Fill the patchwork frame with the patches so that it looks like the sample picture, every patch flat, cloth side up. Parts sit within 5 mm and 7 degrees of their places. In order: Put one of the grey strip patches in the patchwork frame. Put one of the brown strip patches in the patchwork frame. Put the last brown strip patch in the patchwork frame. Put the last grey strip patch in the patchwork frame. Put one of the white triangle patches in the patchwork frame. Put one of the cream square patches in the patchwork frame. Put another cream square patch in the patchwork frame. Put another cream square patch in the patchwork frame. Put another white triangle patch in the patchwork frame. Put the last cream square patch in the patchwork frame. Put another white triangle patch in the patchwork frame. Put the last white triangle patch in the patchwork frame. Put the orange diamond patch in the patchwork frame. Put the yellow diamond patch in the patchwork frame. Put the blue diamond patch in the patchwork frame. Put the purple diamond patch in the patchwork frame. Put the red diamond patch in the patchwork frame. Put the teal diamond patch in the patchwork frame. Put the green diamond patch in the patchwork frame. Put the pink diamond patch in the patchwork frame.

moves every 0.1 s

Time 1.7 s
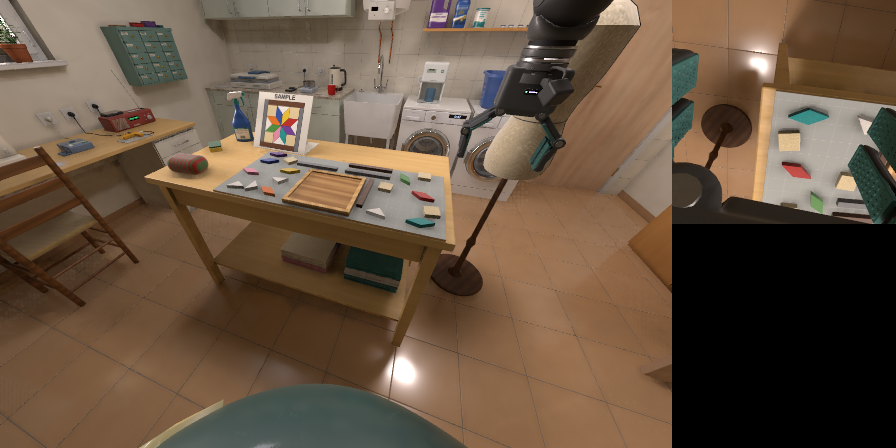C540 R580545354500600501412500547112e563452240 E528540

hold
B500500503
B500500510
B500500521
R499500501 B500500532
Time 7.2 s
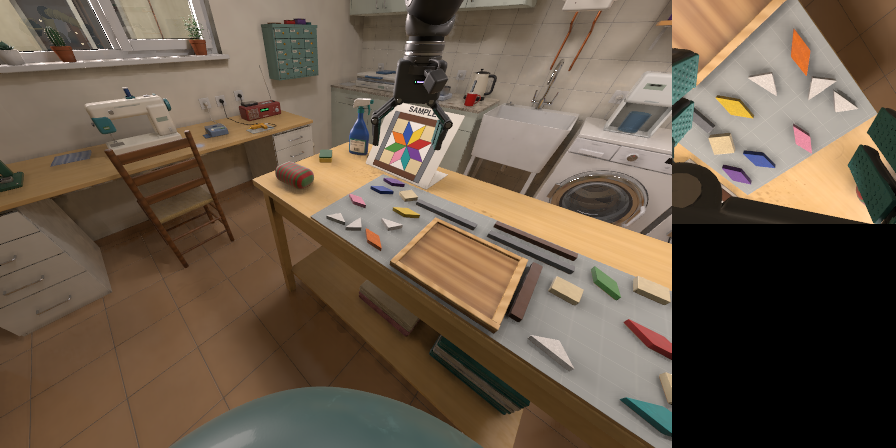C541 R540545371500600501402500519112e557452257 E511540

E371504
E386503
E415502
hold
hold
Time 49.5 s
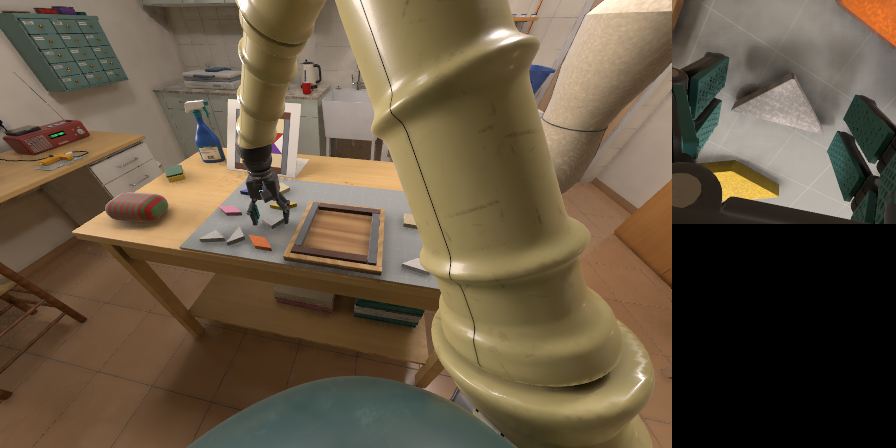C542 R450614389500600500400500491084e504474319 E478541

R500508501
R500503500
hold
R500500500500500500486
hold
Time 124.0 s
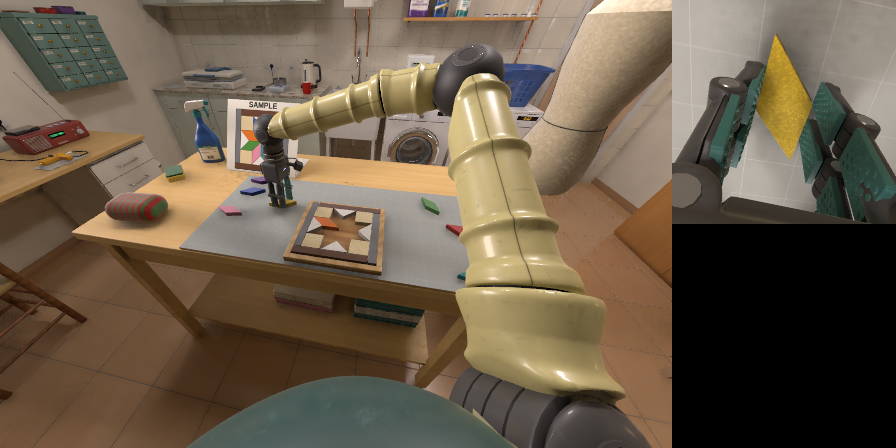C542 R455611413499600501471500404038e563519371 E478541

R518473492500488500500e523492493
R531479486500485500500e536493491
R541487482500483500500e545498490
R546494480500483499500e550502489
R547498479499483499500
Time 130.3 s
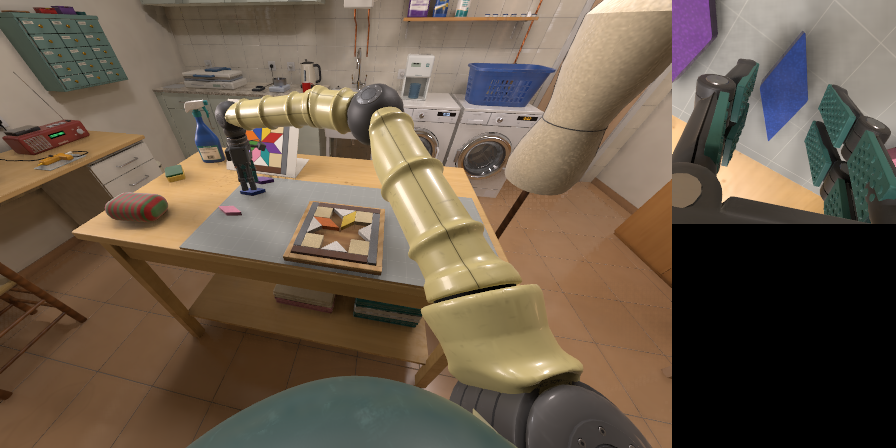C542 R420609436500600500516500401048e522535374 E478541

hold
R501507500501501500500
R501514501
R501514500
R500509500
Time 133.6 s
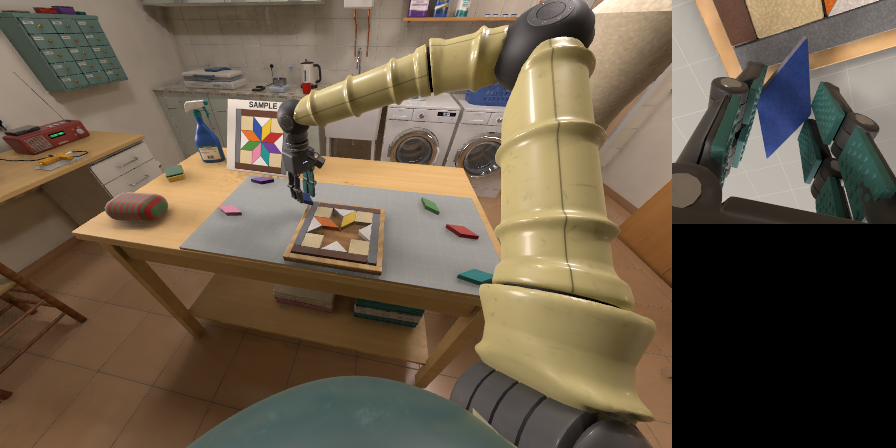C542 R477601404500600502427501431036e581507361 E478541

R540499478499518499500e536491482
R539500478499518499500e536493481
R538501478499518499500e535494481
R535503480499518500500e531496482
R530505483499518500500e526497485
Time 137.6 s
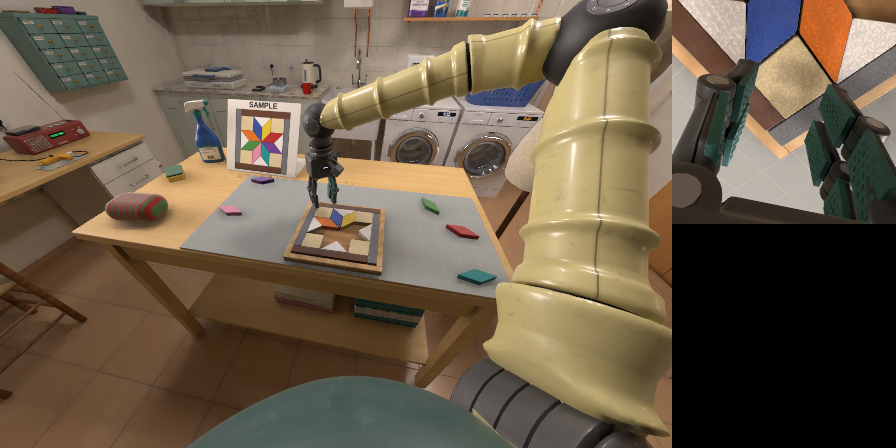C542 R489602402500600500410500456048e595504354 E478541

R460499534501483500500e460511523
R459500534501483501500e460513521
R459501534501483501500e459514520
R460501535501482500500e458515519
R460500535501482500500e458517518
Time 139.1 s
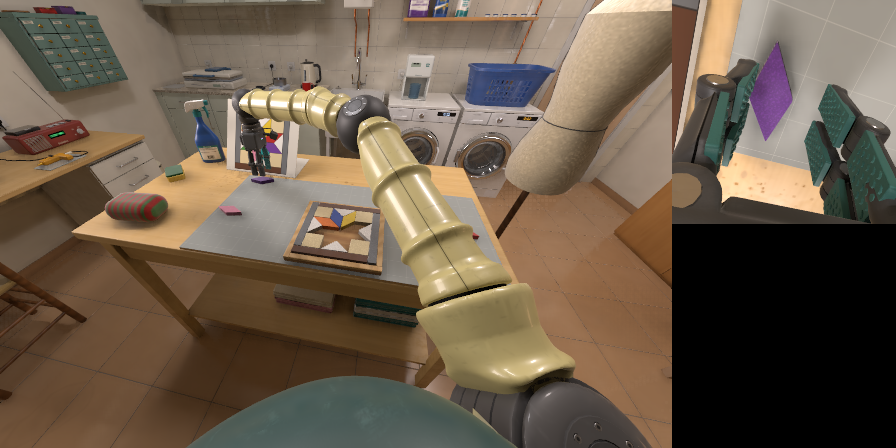C542 R427606455500600499487499401048e517540374 E478541

R489516509502484501500
R496510504502490501500
hold
hold
R500499500500500500500
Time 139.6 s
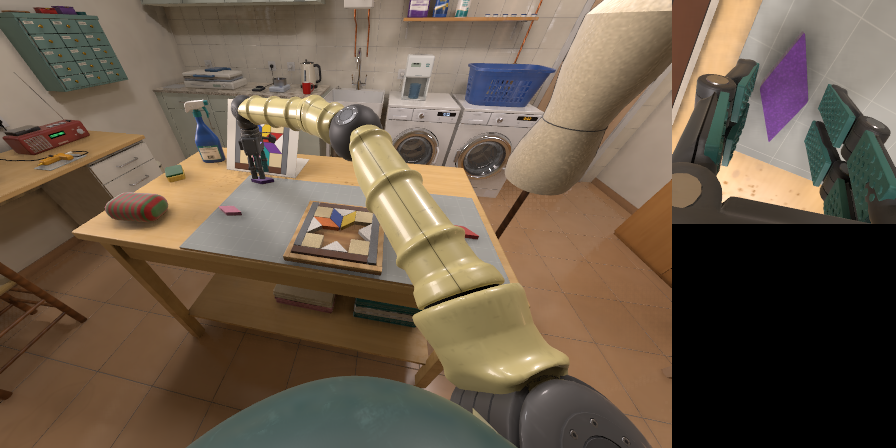C542 R425609457500600501500501400048e513544375 E478541

hold
hold
R500507500
R501513500500500499500
R501513500
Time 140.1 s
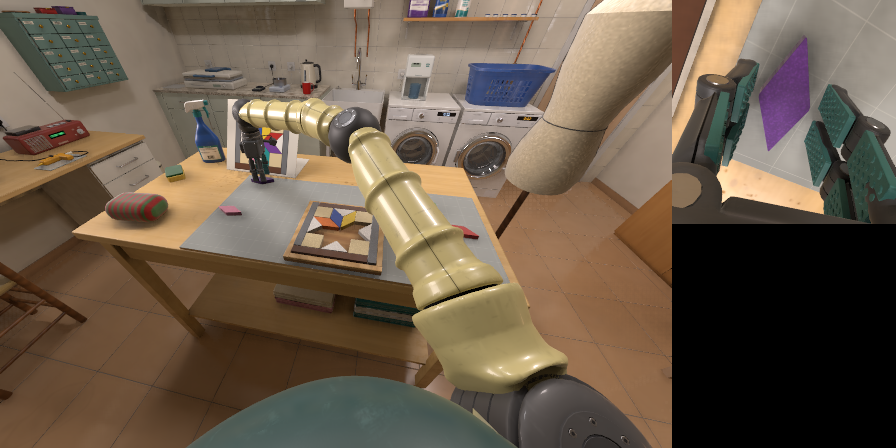C542 R425613457500600501500501400048e512545375 E478541

R500508500
R500503499
hold
R500500500
R500500500500500500485
hold
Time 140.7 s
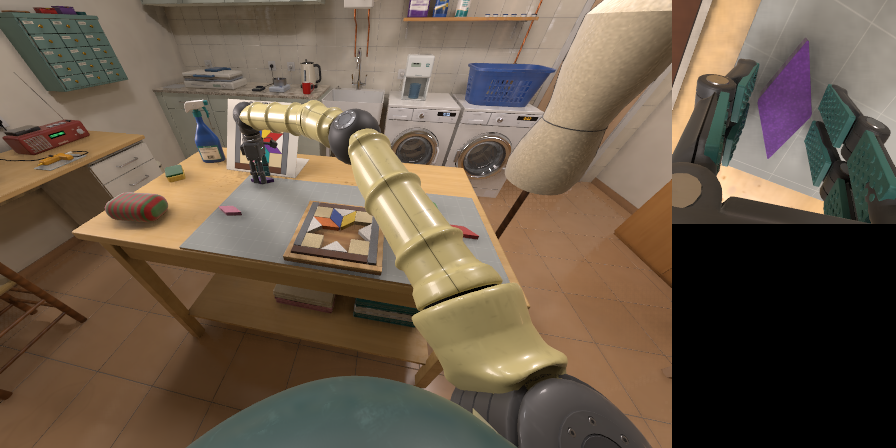C542 R425614457500600501500501400046e512546375 E478541

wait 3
R500500500500500500495
hold
hold
R500490500
R501480498e504492499
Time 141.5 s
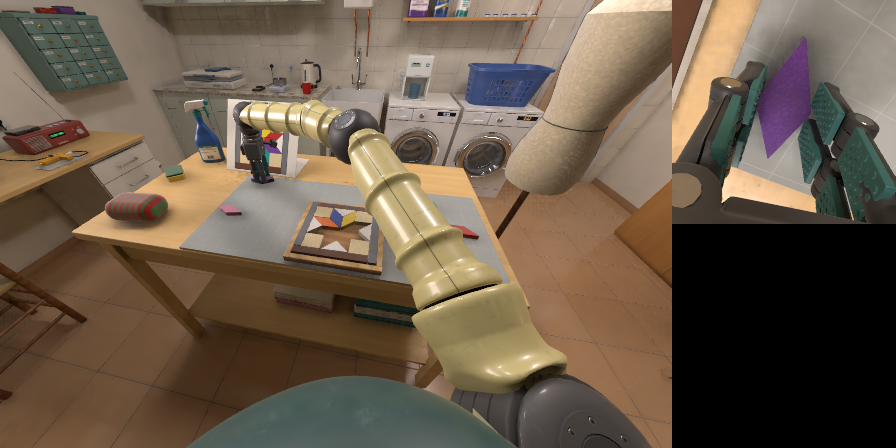C542 R425613457500600500500500400037e512546375 E478541

R507472491500503500500
R516471484500505500500
R527476475500506500500
R536485467499507500500e559466499
R540493462499507500500e562472499
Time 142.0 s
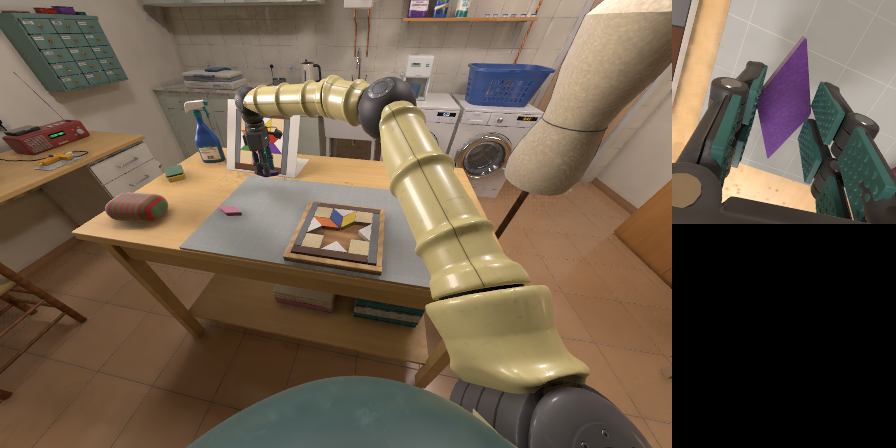C542 R436601447501600502491502400037e531530375 E478541

R540497462499506500500e559476496
R539499462498506500500e554479493
R539499461498507500500e551481491
R540500461499507500500e549482489
R540500462499506500500e548485488
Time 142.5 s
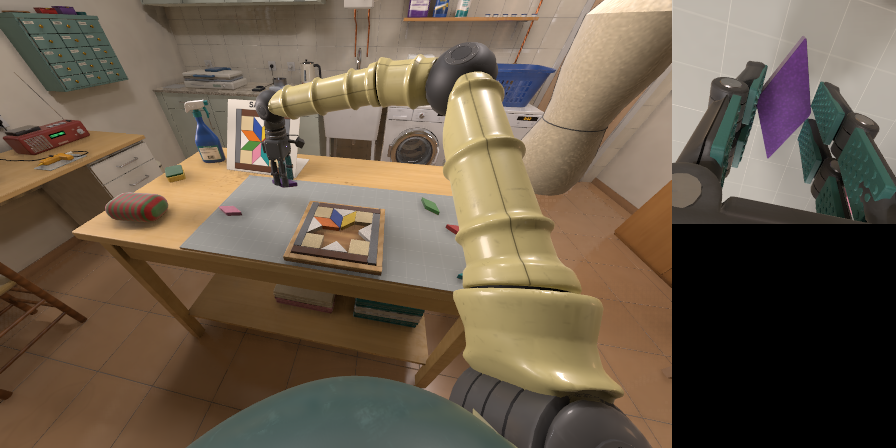C542 R457601426500600502479502402036e562518371 E478541

R539499462499506499500e546488487
R539499462499507499500e545489486
R539500462498507500500e544490484
R540500461498507500500e544492482
R540500461499507499500e544495482
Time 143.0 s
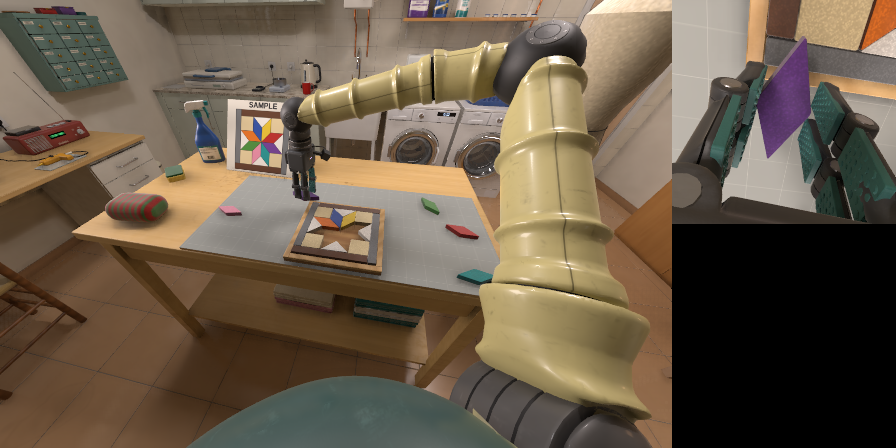C542 R479600406499600501467501406036e587512362 E478541

R540499462499506499500e544497481
R539500462499506499500e543498480
R539500461499507500500e543500478
R539500462499507500500e543503477
R539500463499506499500e543507477
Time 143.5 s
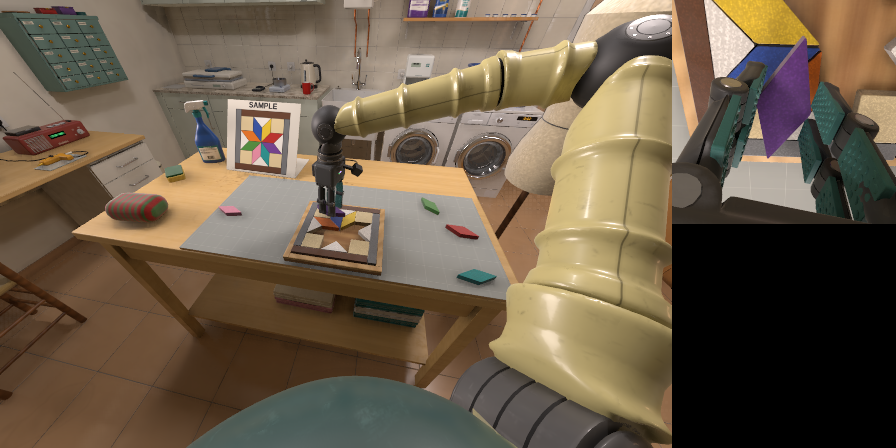C542 R500600385499600502455501410036e612512351 E478541

R536503465499506499500e539509479
R532506469499507499500e534510481
R522511478499507499500e523510488
R513514487499506499500
R505511494
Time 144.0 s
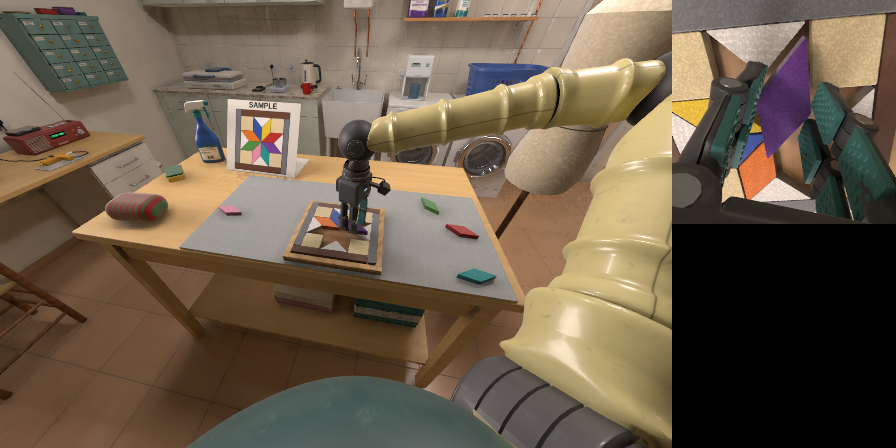C542 R515605372500600501445501416036e627517342 E478541

R502505497500501500500
R501501499500501500500
hold
hold
hold
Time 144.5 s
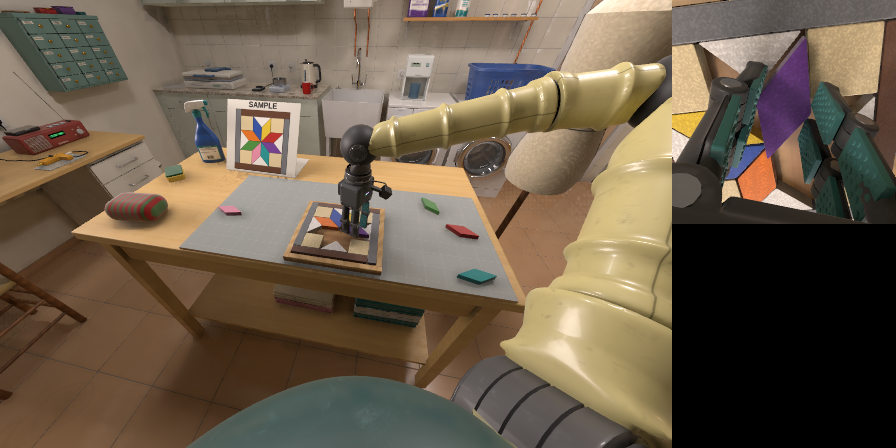C542 R515606371500600501444501417036e628517342 E478541

hold
R499502500
R499504500499500501500
R500505500
R500504499
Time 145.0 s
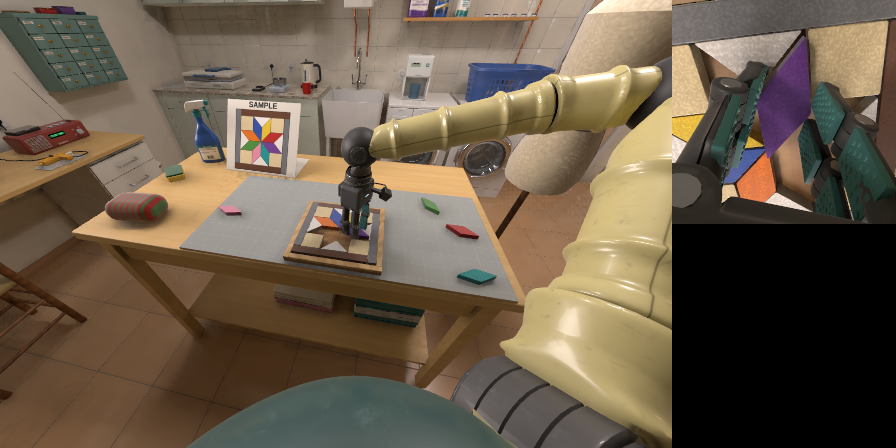C542 R515608371499600500444499417036e628518343 E478541

R500504499
R501504499
R501505499
R501505499
R500503499
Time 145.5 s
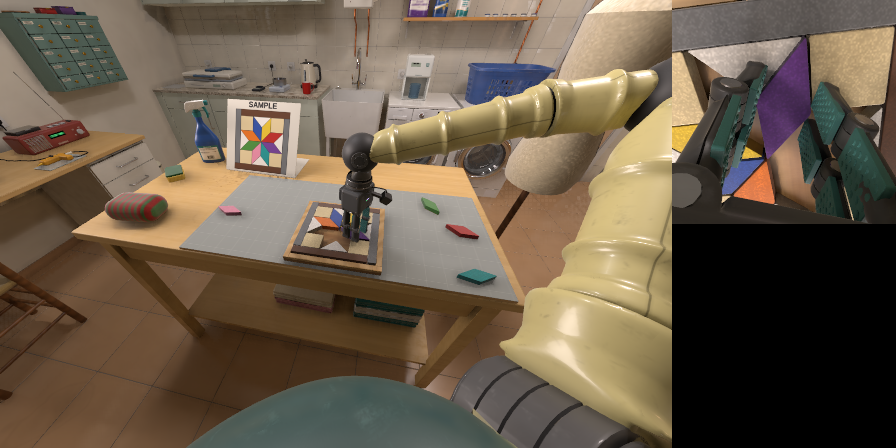C542 R516611371499600500444499417036e628519343 E478541

R500501499
hold
hold
R500500500500500500515
R500500500500500500506
hold
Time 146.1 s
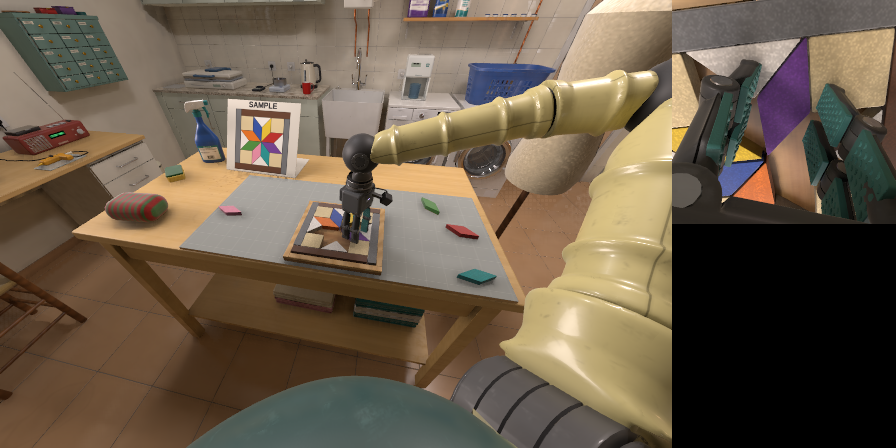C542 R516611371499600500444499417050e628519343 E478541

hold
hold
hold
R502489500
R508479501500500500505e511501491
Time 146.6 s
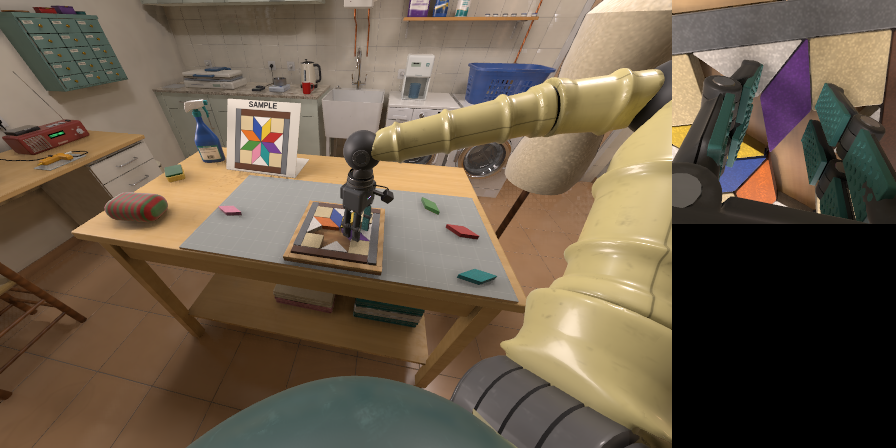C542 R517608371499600500444499417043e629519342 E478541

R524480502e525513484
R540489503e539524476
R550496504e545535472
R553499505500501499500e545544472
R554500505e544552471
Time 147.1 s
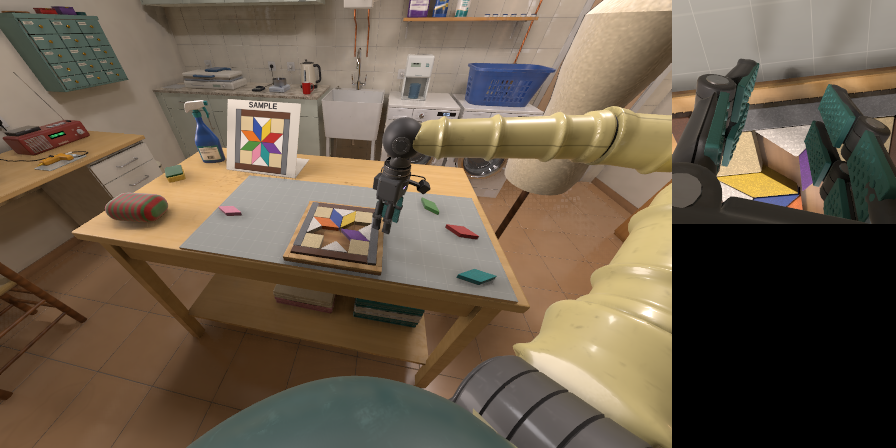C542 R541603373499600500443499418048e650534329 E478541

R555500505e541558470
R556500505e535564471
R555500505e529571473
R555501505
R555501506
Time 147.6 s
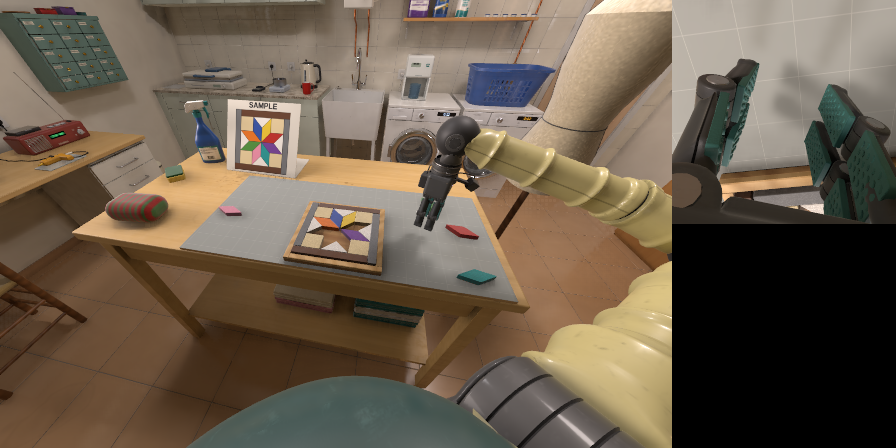C542 R568603376498600500443499418048e668573314 E478541

R555501506e511556475
R554501505e510537472
R556504504500500497500e510531469
R552508503e508530471
R533514502e504519481
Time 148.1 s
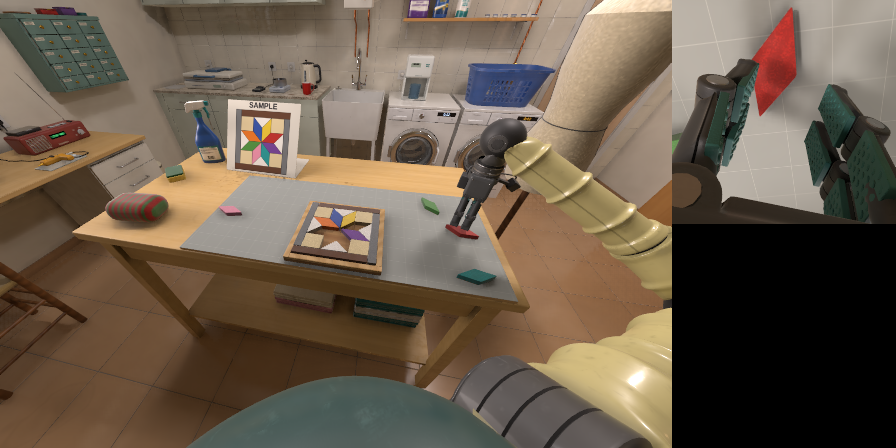C542 R598606379499600500443499418048e673596300 E478541

R516516503500501498500e504507487
R506510501e503500492
R501502499501500499500
R498499499
hold
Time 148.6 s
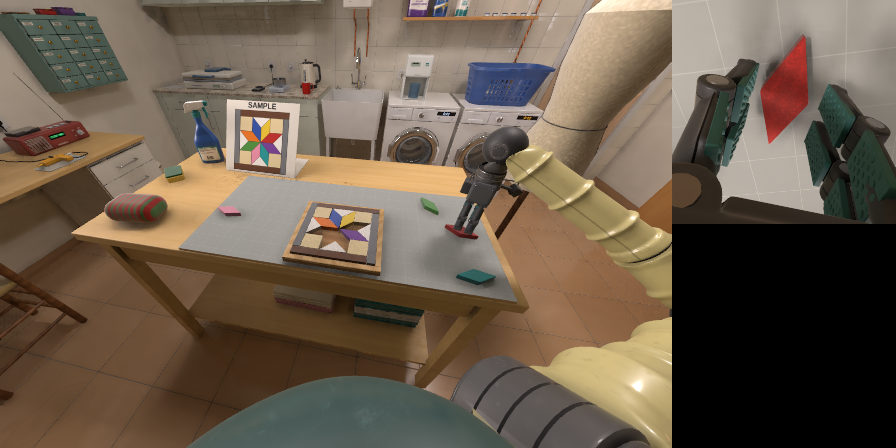C542 R600610379500600501443501418048e673598295 E478541

hold
hold
hold
R500500500
hold
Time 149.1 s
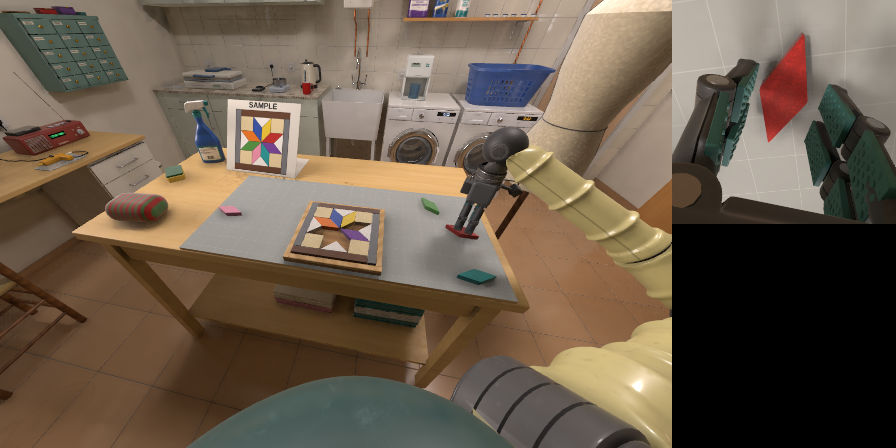C542 R601610379500600501443501418048e674598296 E478541

hold
hold
R498506499
R499514500499500500500
R500513500
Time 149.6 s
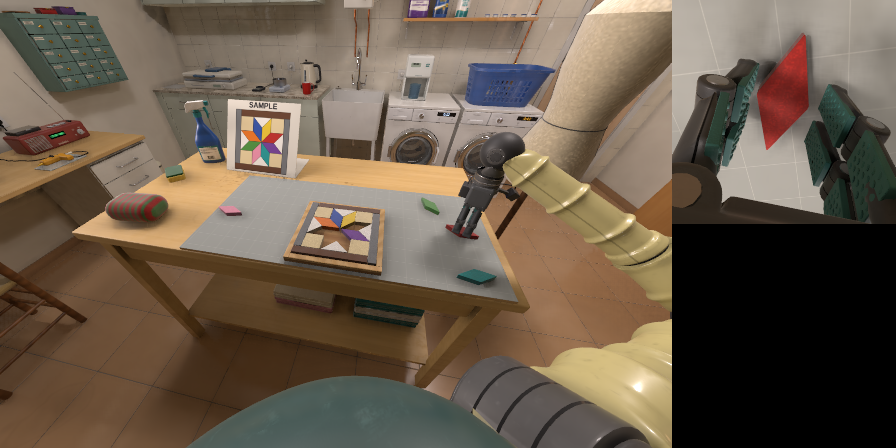C542 R601613379500600500443500418048e674599295 E478541

R500508500
R499503499
hold
hold
R499499500500500500485
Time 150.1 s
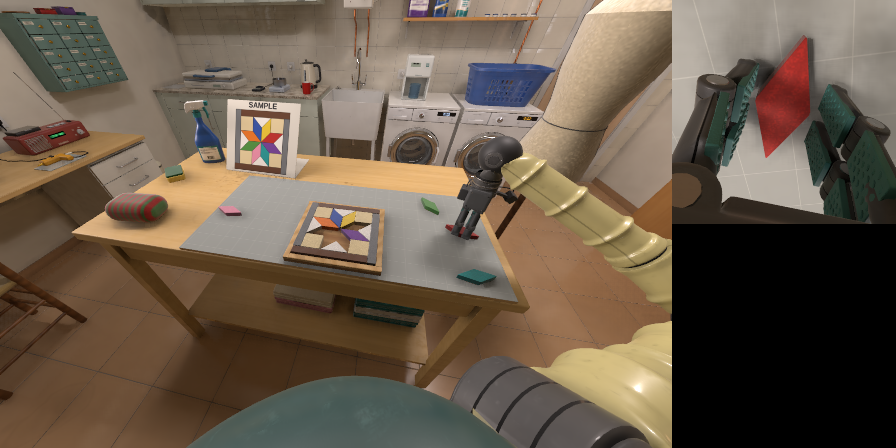C542 R600615379500600500443500418048e674599294 E478541

hold
hold
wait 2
R500500499500500500496
hold
R499500500
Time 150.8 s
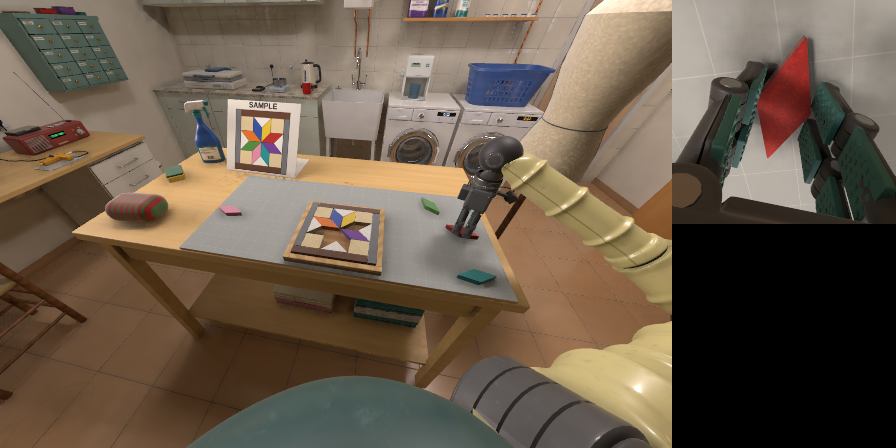C542 R601615379500600500443500418037e674600294 E478541

R499500500
hold
hold
R499491500
R498482500
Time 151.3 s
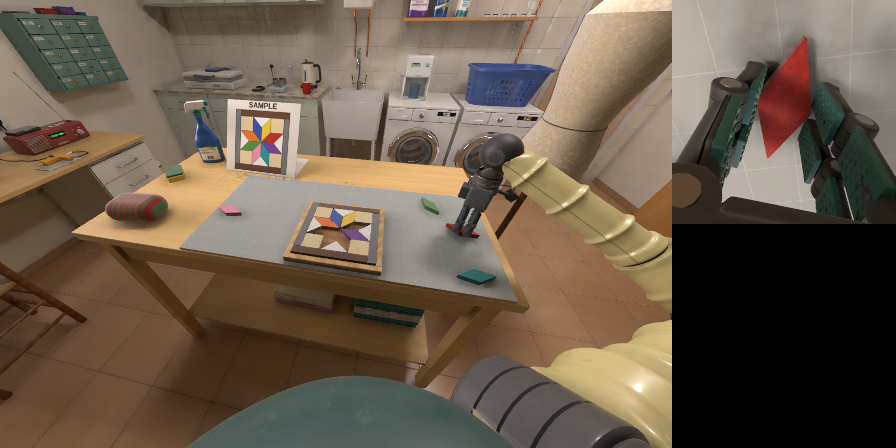C542 R600613379500600500443500418037e674599295 E478541

R491474500500496500500
R481472499500491500500
R466476500500489499500
R454485501500488500500
R448492501500488500500
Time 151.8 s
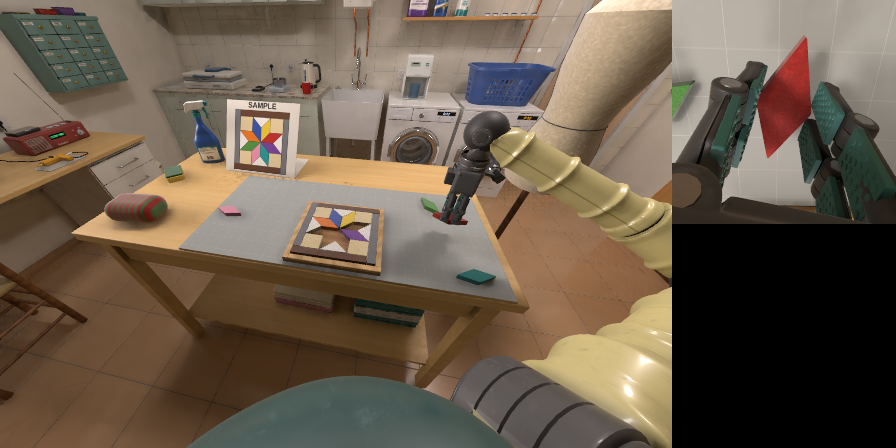C542 R584602380501600500458500409037e671585305 E478541

R447497500500488501500
R447499500500488501500
R448501500500488501500
R449501501500488501500
R450501501500488502500
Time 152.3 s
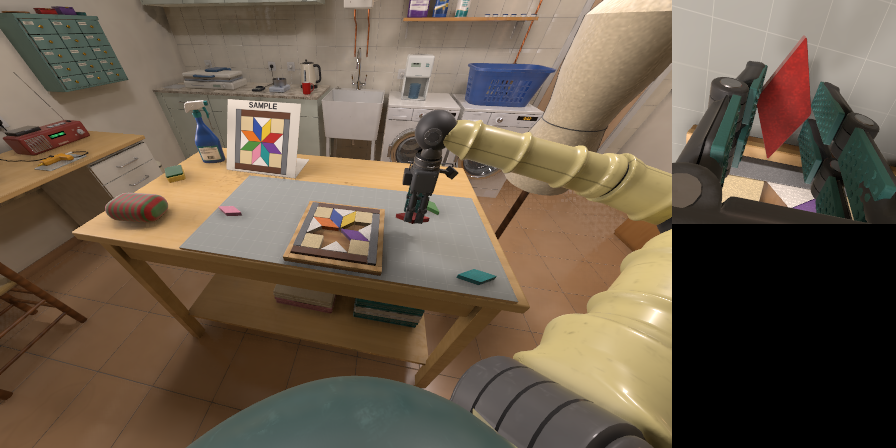C542 R556602380501600500480500402037e662561323 E478541

R448500501500488502500
R448499500501488501500
R448500501501488501500e465467532
R449501501500487501500
R453502501500487501500
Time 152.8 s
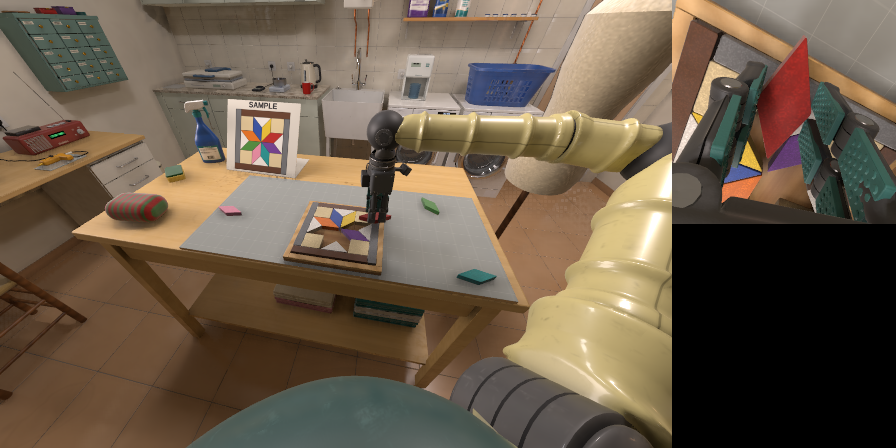C542 R529602380501600500503500400037e644541340 E478541

R458504501500488501500
R470509500500489502500
R482512500500490502500
R492509500500493501500
R497504500
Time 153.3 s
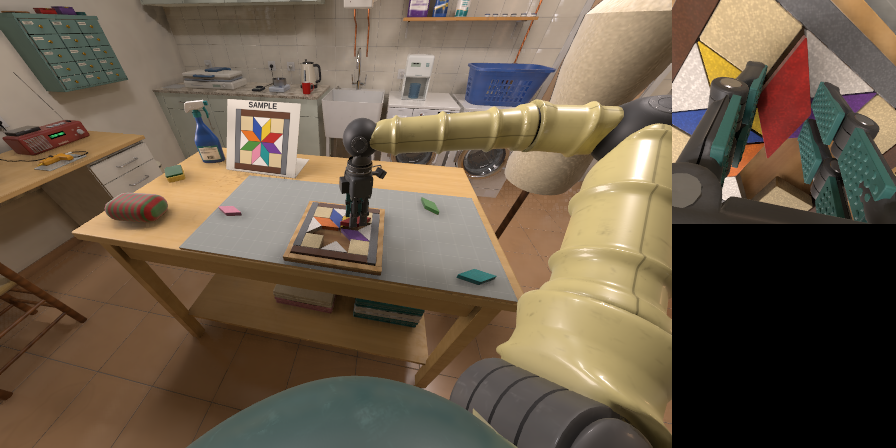C542 R517606381500600500520500402037e632534348 E478541

hold
hold
hold
hold
hold
R500502499
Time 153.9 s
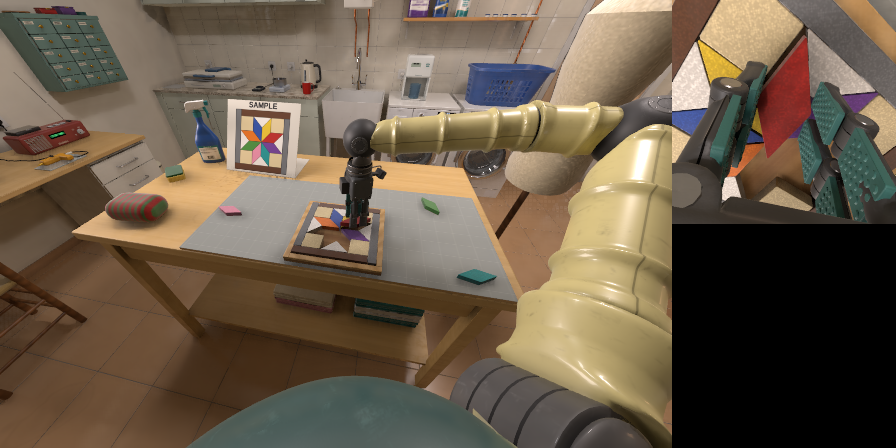C542 R517606381500600500520500402037e632535349 E478541

R501504500501500500500e501505501
R501505500
R500505500
R499505499
R499505499
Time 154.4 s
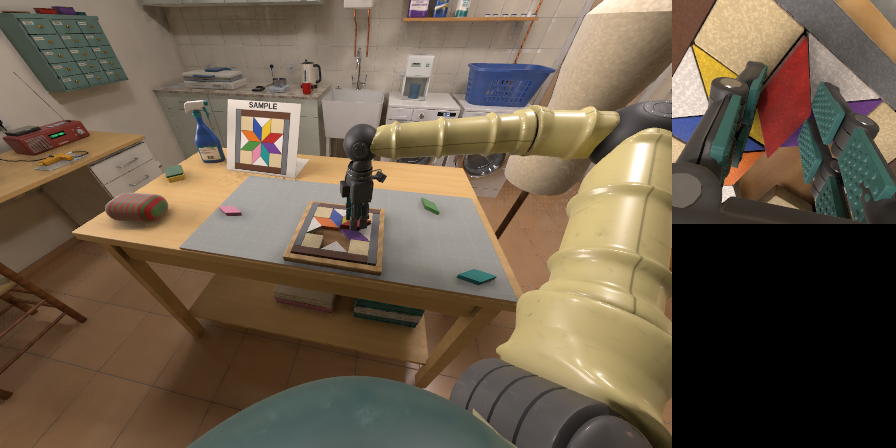C542 R517609381500600501520501402037e632536349 E478541

R500505500
R500505500
hold
hold
hold
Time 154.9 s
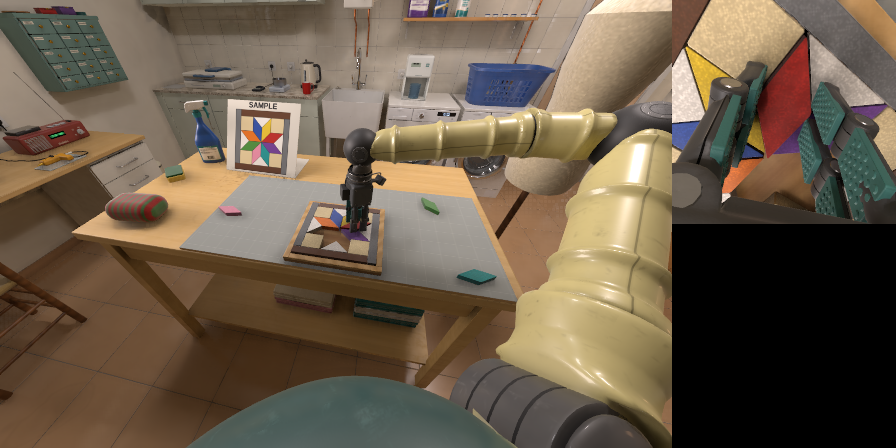C542 R517611381500600501520501402037e632537349 E478541

R499500500500500500514
R499500500500500500506
hold
hold
hold
hold
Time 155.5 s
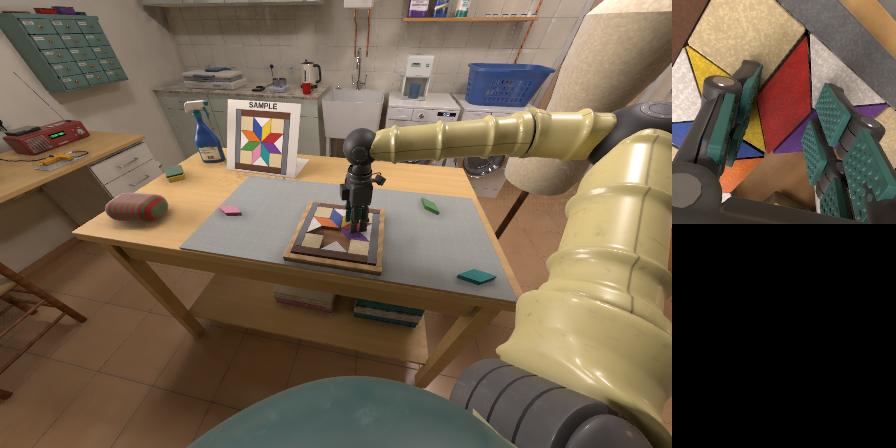C542 R517611381500600501520501402043e632537349 E478541

R502490499
R506481496500501500505
R517481489500502500500
R529488482500503499500e530514478
R538494478500504500500e537525472
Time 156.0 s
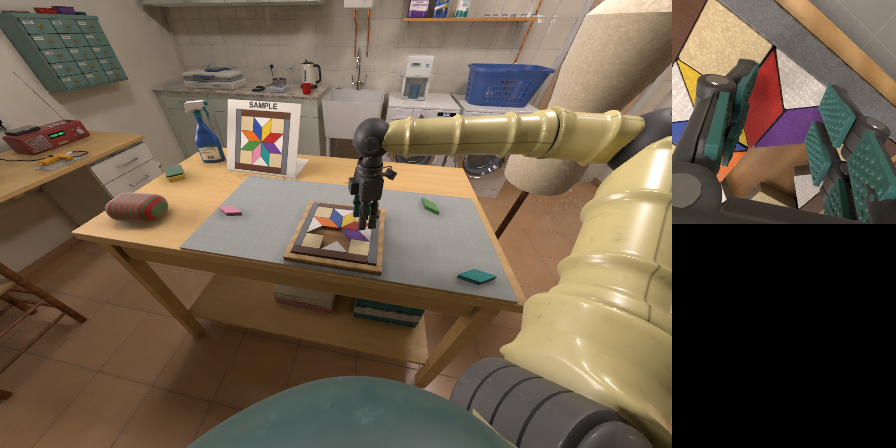C542 R525604376500600501517501402048e640539343 E478541

R542498475499504500500e540532468
R544500473499504499500
R544500473500503499500
R543500474500503499500
R544500474499504499500
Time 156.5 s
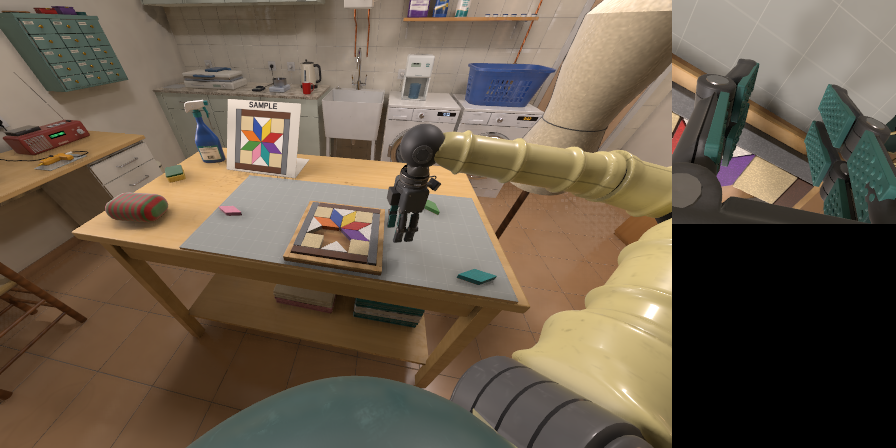C542 R548603363499600502510502401048e662560323 E478541

R544500474499504499500
R543500473499503499500
R543500474499503499500
R542501475499503499500
R534501479499503499500e508539466
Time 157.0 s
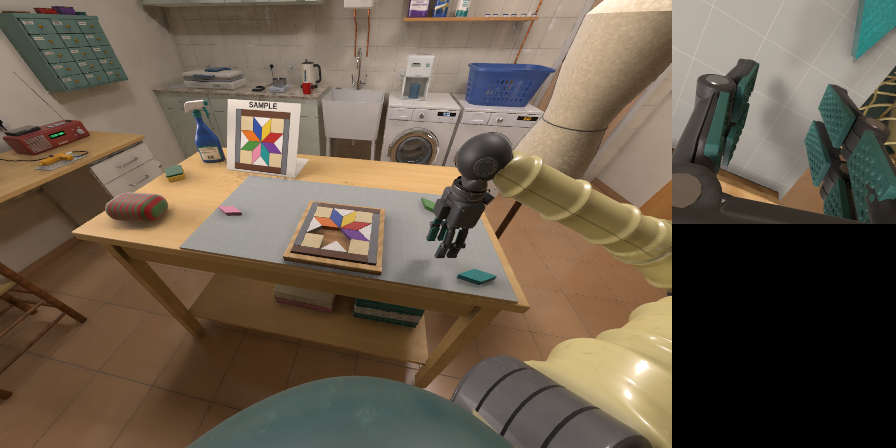C542 R572603349499600501504501400048e673592301 E478541

R525501484499502498500e507521473
R521500487499502498500e506510475
R520500487500502499500e507505471
R525504484500502499500e509503460
R528509483499503499500e509505454
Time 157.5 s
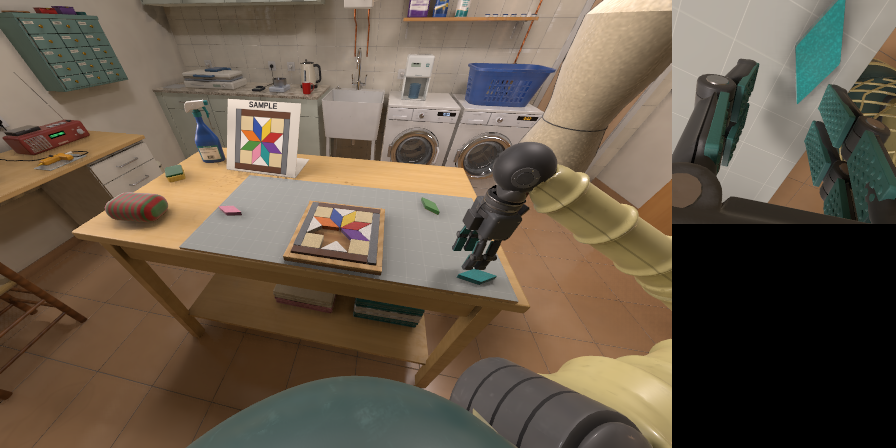C542 R586605341499600501500501400048e677600283 E478541

R522513487499504499500e507503459
R513515494499504499500e505497471
R505510499e504497485
R501503500e502498495
Re501500500
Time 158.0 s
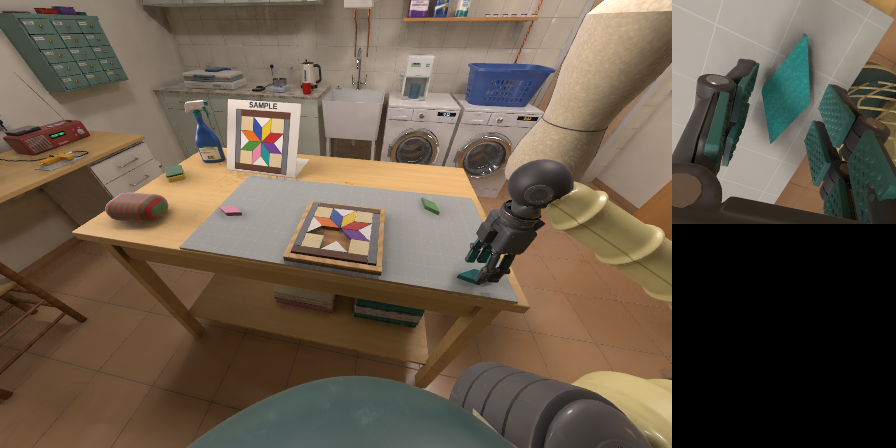C542 R593610338500600500495500400048e679600270 E478541

R499499500500500500500
hold
hold
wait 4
R500500499500500500506
hold
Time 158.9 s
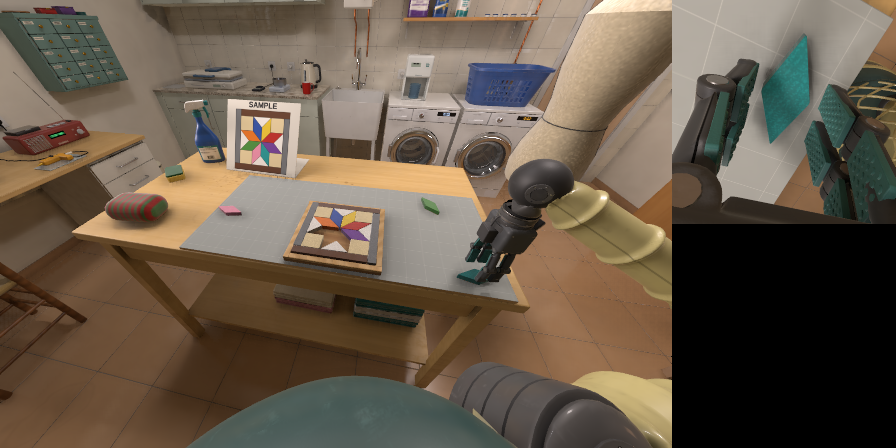C542 R593610337500600500495500400051e680600270 E478541

hold
R499499500
R499497500
R500494500e500494502
R500490500e502488500
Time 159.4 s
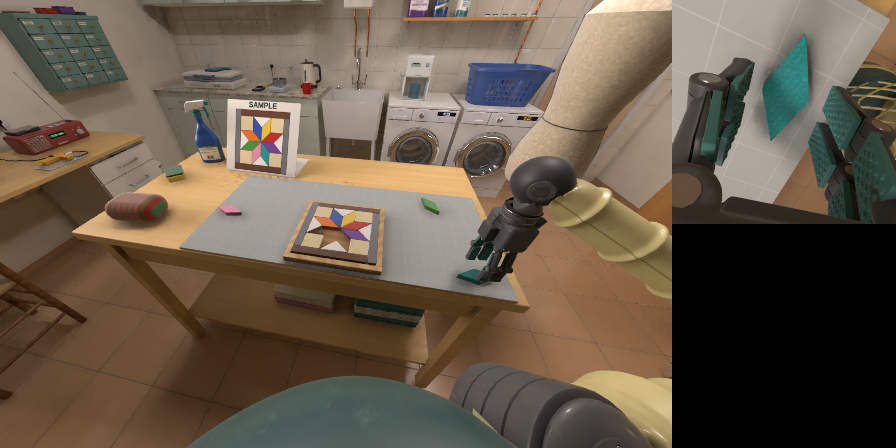C542 R593608338500600500495500400054e680599270 E478541

R499487500e503483500
R499489500e502487501
hold
hold
R499499500
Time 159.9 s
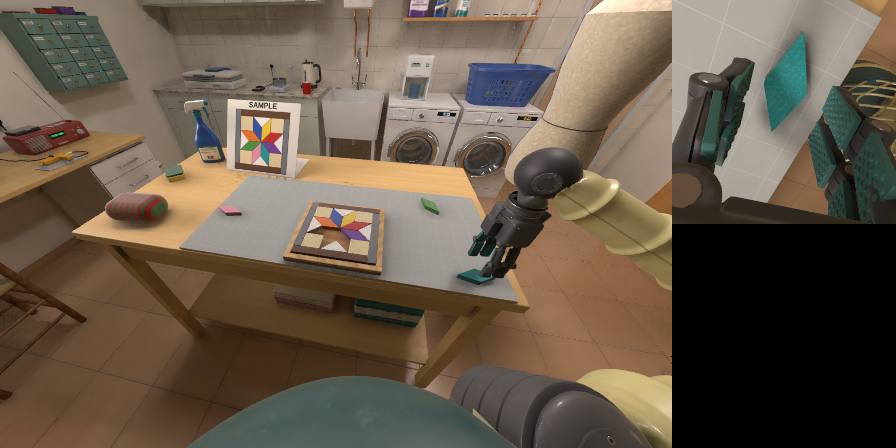C542 R593605338500600500495500400054e680594270 E478541

hold
R500506499e501498494
R501517499e502495486
R501518500e502492486
Re501495493
